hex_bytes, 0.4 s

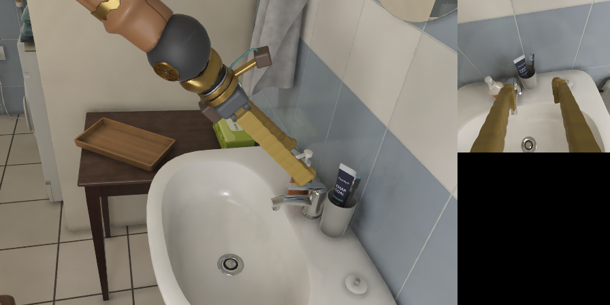R 168 479 653, 68 71 17, 25 0 -97, 74. Camera 1539, 5 59 81, 100 -9 0

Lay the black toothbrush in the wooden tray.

8AE7D68C57FA8BA80380E
